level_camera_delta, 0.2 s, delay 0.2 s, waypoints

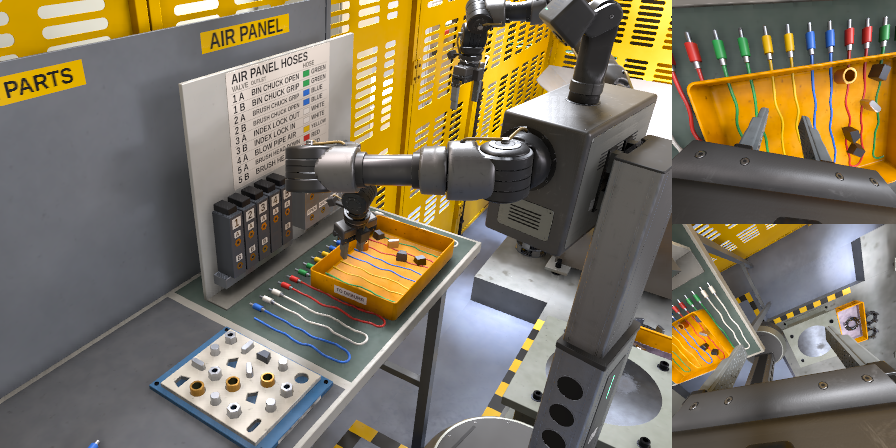R 427 569 1791, 0 100 0, 70 0 71, 110. L 61 849 1325, -5 96 28, 82 -12 56, 43. Base. Camera 936, 1 50 87, 100 -2 0

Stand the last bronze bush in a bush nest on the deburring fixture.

R500500500 L531513599491468507500 B500500500
